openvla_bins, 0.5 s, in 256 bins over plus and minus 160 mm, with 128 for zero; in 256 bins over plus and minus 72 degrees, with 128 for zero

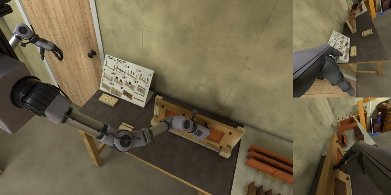R 340 170 1082, 41 -8 91, 73 63 -27, 0, tips 12 44 123, 20 48 125, 5 43 68, -11 40 61, -27 37 55. L -628 -258 1242, -3 67 74, -100 2 -6, 96, tips 15 12 123, 26 -105 124, 5 -106 125, -16 -106 122, -40 -102 103. Base. Camera 1141, 2 -67 -74

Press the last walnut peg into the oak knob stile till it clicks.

130 125 131 128 128 128 0 127 119 133 129 137 133 128 129 126 128 129 126 128 129 126 128 128 128 128 128 128 255 128 128 128 128 128 128 128 128 128 128 128 128 128 128 128 128 128 128
